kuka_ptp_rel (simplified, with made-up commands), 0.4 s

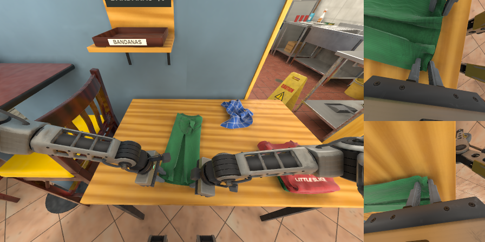R joints 57 40 -100 125 -138 62 12, 289 -45 17, 13 33 -93, -99 15 -9, 19. L joints 77 42 -118 121 -122 45 -9, 310 81 17, 4 -35 -94, -99 12 -9, 19. Torso joints 449. Base. Head 0 45. Camera 121 0 525, 71 0 -71, 0 -100 0

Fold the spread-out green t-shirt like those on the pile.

R: PTP_REL {A1 0.26, A2 0.10, A3 0.15, A4 -0.72, A5 0.82, A6 -0.71, A7 -0.89}
R: GRIP(9.7)
L: PTP_REL {A1 0.00, A2 -0.52, A3 0.21, A4 -0.98, A5 0.72, A6 -0.23, A7 -0.61}
L: GRIP(9.5)
